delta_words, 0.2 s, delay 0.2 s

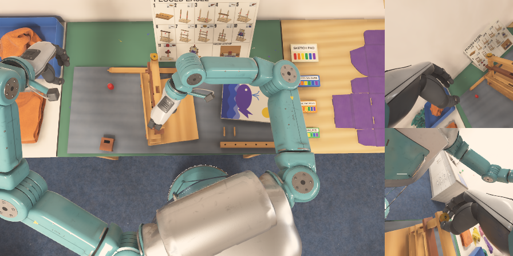R -95 821 174, -20 98 -2, -63 -14 -76, 16, tips 13 31 124, 25 63 125, 7 60 124. L -336 646 265, 0 100 0, -5 0 -100, 33, tips 15 -23 125, 24 -70 125, 7 -71 126. Base. Camera 1154, 0 98 18, 100 0 0

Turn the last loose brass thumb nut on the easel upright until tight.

R right 1 near 2 tipnear 9 cw 45 tipright 1 close 15t505521493i497487496m499492497 L right 0 open 1t500499500i500499500m500500500 B500500500
